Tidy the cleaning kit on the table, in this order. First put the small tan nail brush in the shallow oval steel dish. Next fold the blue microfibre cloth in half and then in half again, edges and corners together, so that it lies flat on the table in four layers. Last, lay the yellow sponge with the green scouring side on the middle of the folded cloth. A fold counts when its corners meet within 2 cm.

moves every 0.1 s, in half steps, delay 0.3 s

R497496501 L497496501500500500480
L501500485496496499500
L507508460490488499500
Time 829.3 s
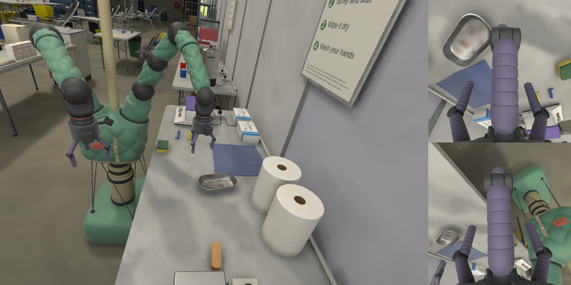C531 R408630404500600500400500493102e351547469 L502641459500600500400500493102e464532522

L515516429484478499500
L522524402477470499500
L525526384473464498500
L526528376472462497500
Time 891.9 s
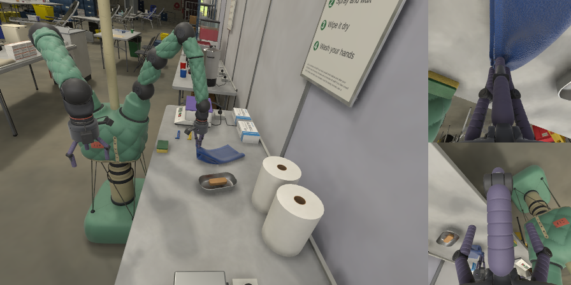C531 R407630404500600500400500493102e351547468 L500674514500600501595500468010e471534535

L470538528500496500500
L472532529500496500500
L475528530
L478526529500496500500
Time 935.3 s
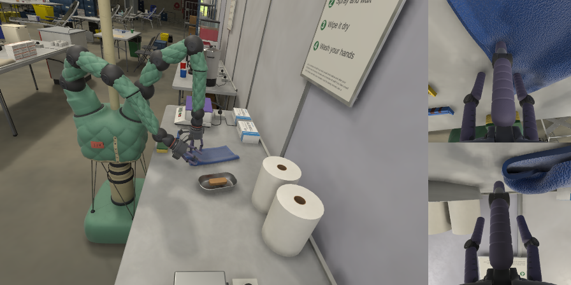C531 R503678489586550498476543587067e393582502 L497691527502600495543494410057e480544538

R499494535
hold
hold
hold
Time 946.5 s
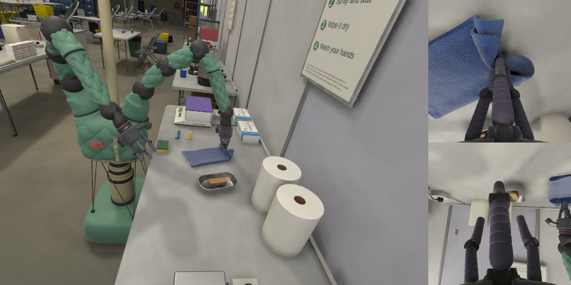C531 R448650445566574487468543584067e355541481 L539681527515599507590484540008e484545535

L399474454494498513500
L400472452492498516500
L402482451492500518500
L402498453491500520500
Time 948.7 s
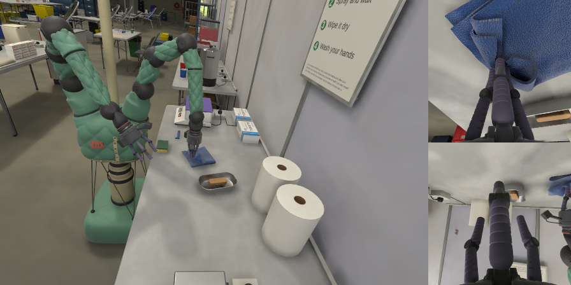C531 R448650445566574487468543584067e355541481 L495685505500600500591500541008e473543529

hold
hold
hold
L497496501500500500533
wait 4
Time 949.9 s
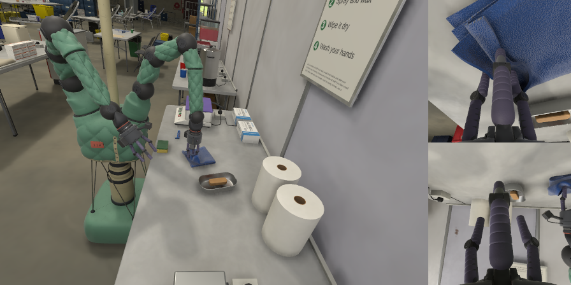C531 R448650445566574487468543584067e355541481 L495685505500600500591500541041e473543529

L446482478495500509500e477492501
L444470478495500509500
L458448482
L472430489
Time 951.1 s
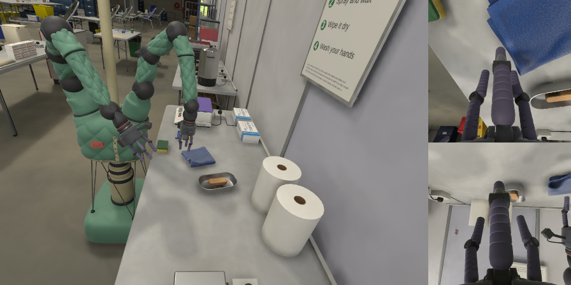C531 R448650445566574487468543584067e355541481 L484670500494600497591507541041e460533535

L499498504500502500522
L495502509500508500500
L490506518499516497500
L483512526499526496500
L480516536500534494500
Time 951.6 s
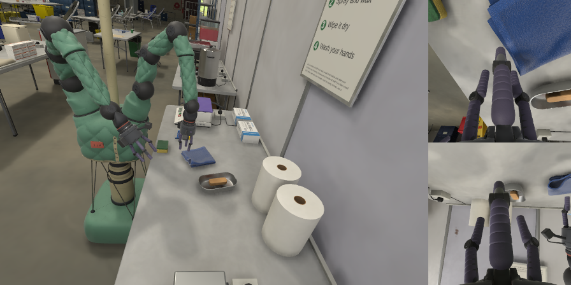C531 R448650445566574487468543584067e355541481 L483671501493600497591507540045e460533535

L479518537502540494500
L476518541501542496500
L476518541501542496500
L476520541500540494500
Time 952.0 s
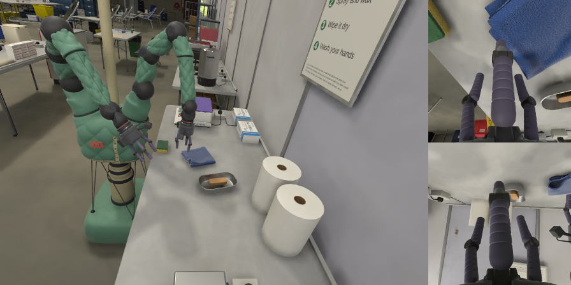C531 R448650445566574487468543584067e355541481 L481674506496600498597505523063e459533535

L477522539500540494500
L480526536500536494500
L485532527501528496500
L490536518501518498500
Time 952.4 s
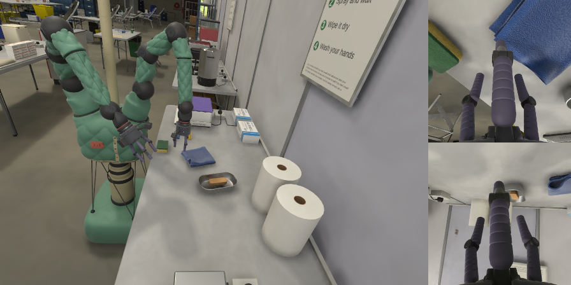C531 R448650445566574487468543584067e355541481 L477678512498600499600502499063e459534536

L494526511
hold
hold
hold
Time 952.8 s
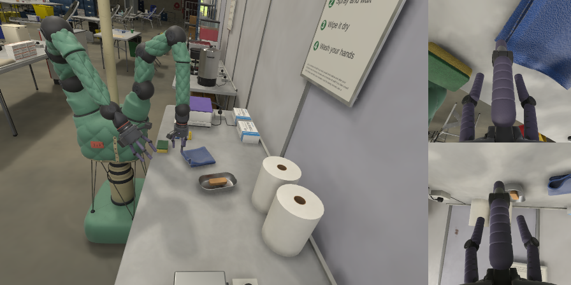C531 R448650445566574487468543584067e355541481 L475684516500600500599500485063e460539536

hold
L499508497500504500500
L499520496500508500500
L497530497
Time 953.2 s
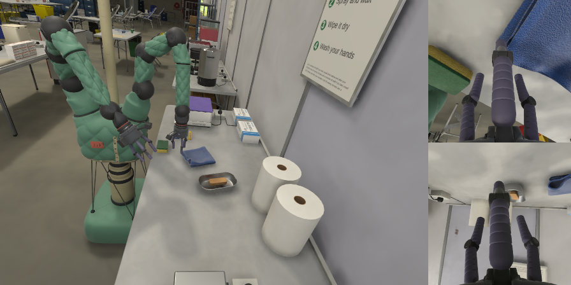C531 R448650445566574487468543584067e355541481 L475684516500600500599500485063e459539536

L496530499
L497528501
L499524502
L499516502
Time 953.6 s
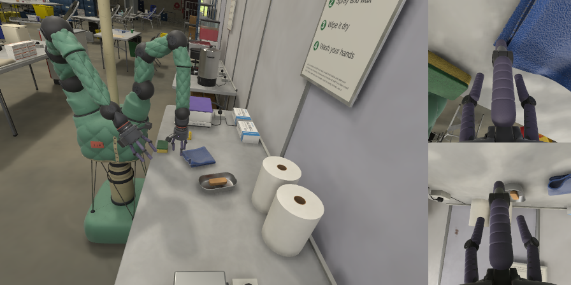C531 R448650445566574487468543584067e355541481 L475689515499600500598501482063e461543535

hold
hold
hold
L505498510500500500475
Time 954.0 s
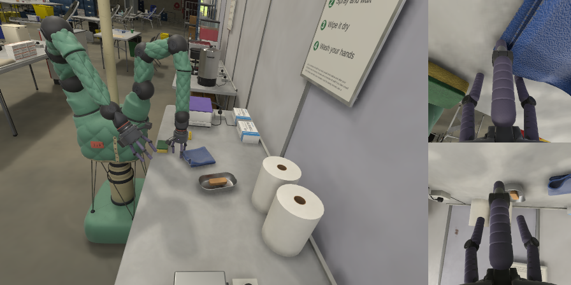C531 R448650445566574487468543584067e355541481 L475692515500600500598500482063e461547534

L513496519
L513496519
hold
hold
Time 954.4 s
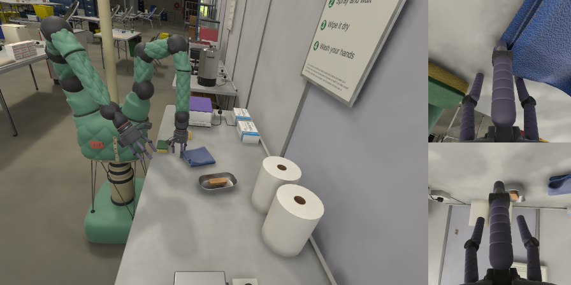C531 R448650445566574487468543584067e355541481 L476692516500600500598500482063e462547535

hold
hold
hold
hold
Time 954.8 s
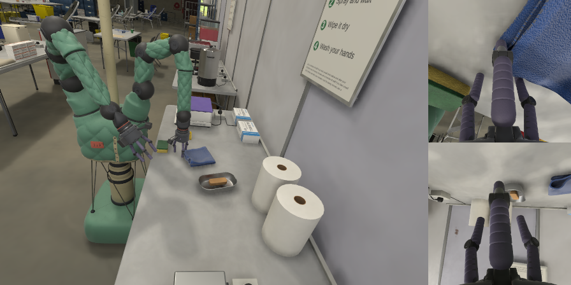C531 R448650445566574487468543584067e355541481 L477692518500600500598500482063e463546535

hold
hold
L491492501
L485484501
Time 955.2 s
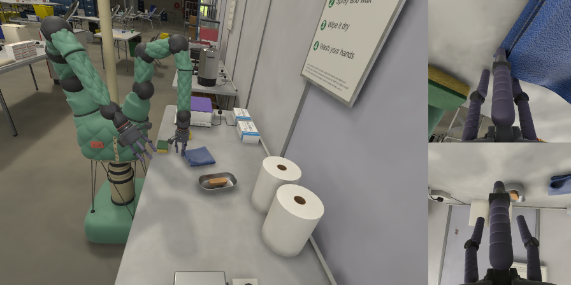C531 R448650445566574487468543584067e355541481 L477691518500600500598500482039e462546535

L481472500
L484464499
L490458497
L496458494
L499470496
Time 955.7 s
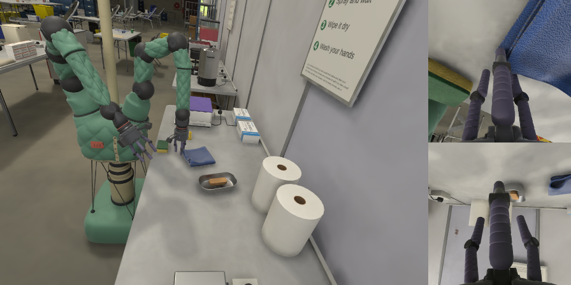C531 R448650445566574487468543584067e355541481 L475688518500600500598500482038e460543536

hold
hold
hold
hold
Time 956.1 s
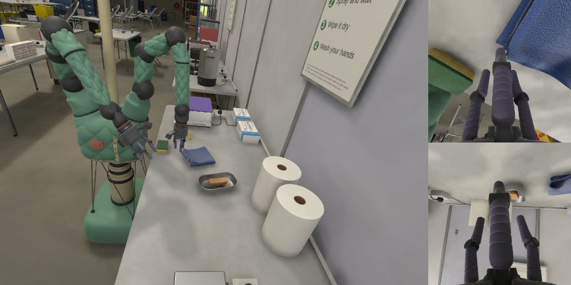C531 R448650445566574487468543584067e355541481 L475683517500600500598500482038e458538537

hold
R497496501500500500489 L493484515
L489466528
L496440539
R498500508501498498500 L508422540e462436527
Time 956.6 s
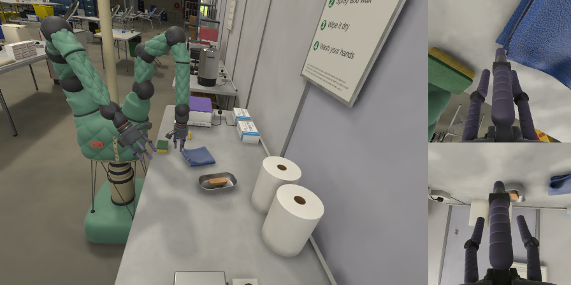C531 R448650445566574487468543584067e355541481 L474682518500600500598500482038e458538537

R510508528502492492500 L532416544500504500500e453440527
R522518554504486487500 L555420545500508500500e444456524
R540528585509478480500 L584436546500512500500e471478512
R550536605511472474500 L605454545500514500500
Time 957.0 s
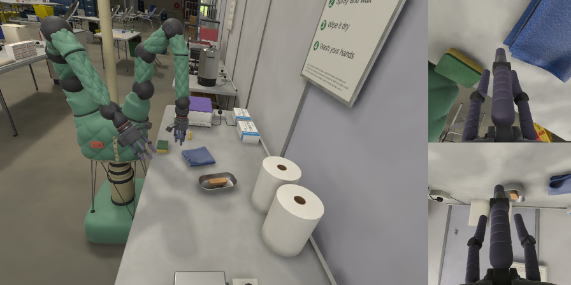C531 R449651446567574489467543584056e355542480 L476672523500600500598500481038e452528541

R554542617512468470500 L618468545500518500500
R556544619512466470500 L622476544500518500500
R555544621512466468500 L622476544500520500500
R554544623514466469500 L620476544501518498500
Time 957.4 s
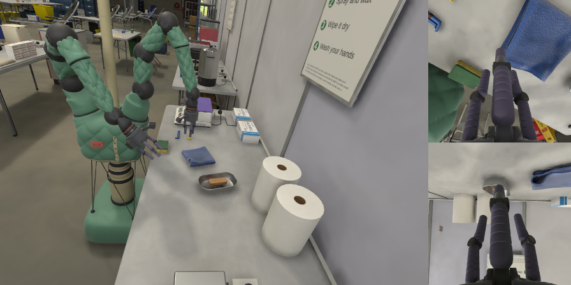C531 R457657462576565503460543581056e360549482 L492663531500600499597500474038e450526542

R554544623514466469500 L617476542501518498500
R553544621514466471500e577578498 L611478541501516498500
R546546610510472476500 L592480534501514498500
R540550597508480482500 L569486527500510500500
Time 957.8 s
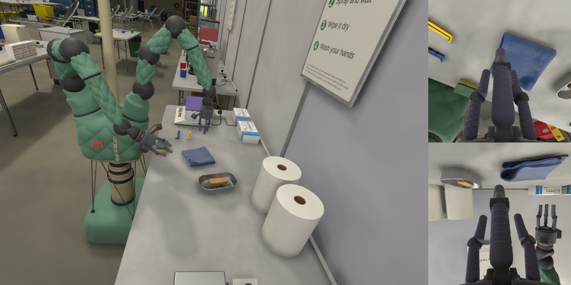C531 R466665482584550523452544576056e370561482 L513659538500600499593500464038e460529542

R531552580 L539488517501506498500
R524554567502494494500 L516492509
R518550554
R515542545
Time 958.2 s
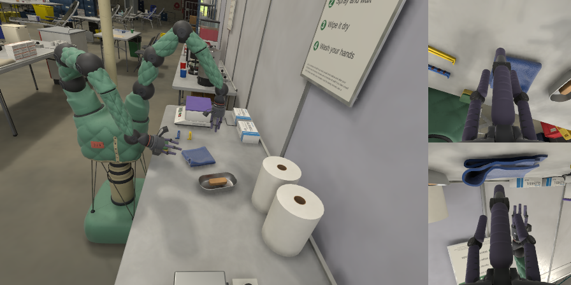C531 R474674499585538537448546572056e381573484 L526657543499600499590500457038e466532543

R509526530 L497498501500500500500
hold
hold
hold
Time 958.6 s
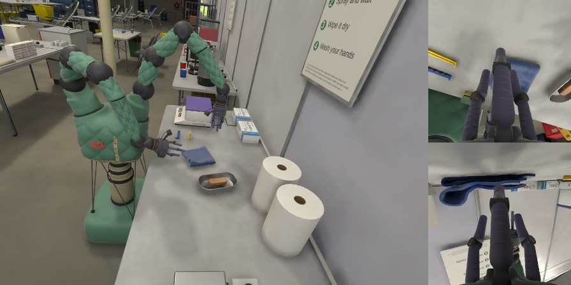C531 R477682507584538538447547571056e388580488 L527657544500600500590500457038e466532543

R501500503498500508500
R505504504492500516500
R510508508489500528500
R512510508484500535500
R512510508482500541500
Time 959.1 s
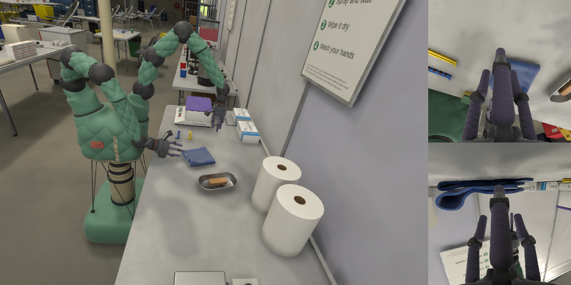C531 R477683508584540538446546571056e388579489 L527657543500600500590500457038e466532543

R511510506481500540500
R511510506484500537500
R511508506486500531500
R513504506489500522500
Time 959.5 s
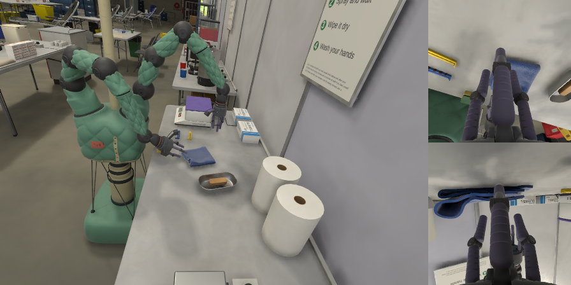C531 R480685509574559534437540567056e392572495 L527657544500600500590500457038e466532543

R514502509494500513500
R518502510496500505500
R520500511
R516500509502500494500
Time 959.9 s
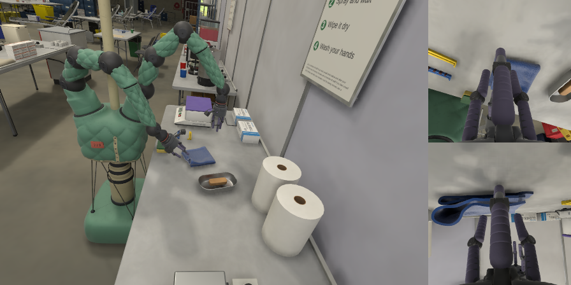C531 R482686509562573528431534564056e396569499 L527657543500600500590500457038e466532543

R510496508506500487500
R501494503509500478500
R497490501514500471500
R494486498516500463500
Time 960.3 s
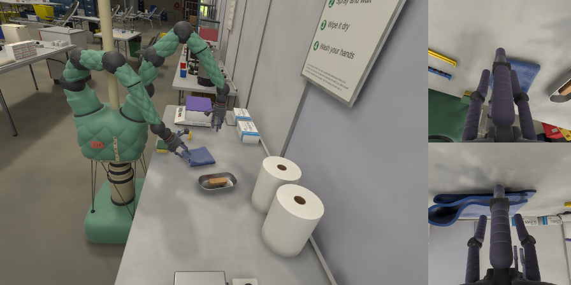C531 R485686511561574528431534564056e397569501 L527657544500600500590500457038e466532543

R492484498518500459500
R490482497519500456500
R490482497518500458500
R490484497518500458500
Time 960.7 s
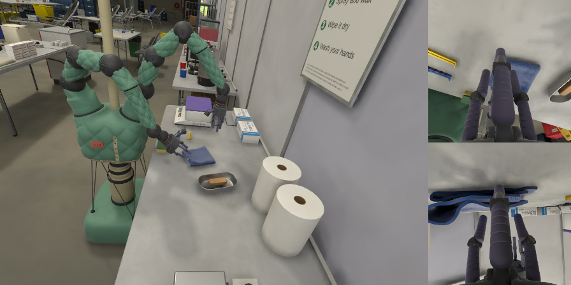C531 R484685511572561533436539567056e394575497 L527657544500600500590500457038e466532543

R492486498517500461500
R492488498513502466500
R492490499511502474500
hold
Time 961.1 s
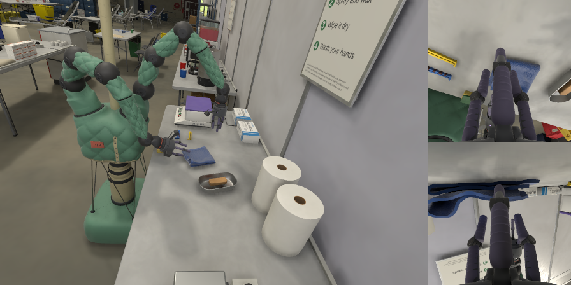C531 R483683510584537538447546571056e391584491 L527657543500600500590500457038e466532543

R496494501
hold
hold
hold
